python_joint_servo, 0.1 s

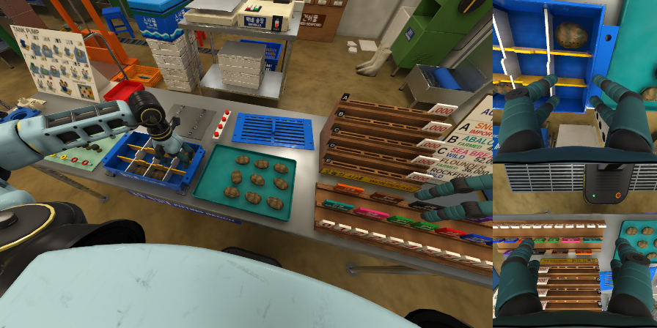R joints 109 90 -71 136 119 -115 -38, 284 -312 312, 0 0 -100, 0 100 0, 112, tips 19 -66 131, 19 66 131, -19 66 131, -19 -66 131. L joints 60 83 -71 123 -99 82 -46, 379 333 88, 0 0 -100, 6 -100 0, 49, tips 19 33 131, 19 -32 131, -19 -32 131, -19 32 131. Torso joints 686. Base. Camera 125 18 573, 52 14 -84, 25 -97 0
right.servo_j([1.900, 1.569, -1.244, 2.369, 2.071, -2.009, -0.658])
right.gripper.move(0.112)
right.move_thumb(0.019, -0.066, 0.131)
right.move_index(0.019, 0.066, 0.131)
right.move_middle(-0.019, 0.066, 0.131)
right.move_ring(-0.019, -0.066, 0.131)
left.servo_j([1.044, 1.454, -1.240, 2.152, -1.726, 1.440, -0.809])
left.gripper.move(0.049)
left.move_thumb(0.019, 0.033, 0.131)
left.move_index(0.019, -0.032, 0.131)
left.move_middle(-0.019, -0.032, 0.131)
left.move_ring(-0.019, 0.032, 0.131)
torso.move(0.686)
base.move(0.000, 0.000, 0.000)

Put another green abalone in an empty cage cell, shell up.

right.servo_j([1.901, 1.569, -1.243, 2.368, 2.073, -2.011, -0.658])
left.servo_j([1.138, 1.205, -1.307, 2.080, -1.779, 1.514, -0.578])
left.gripper.move(0.048)
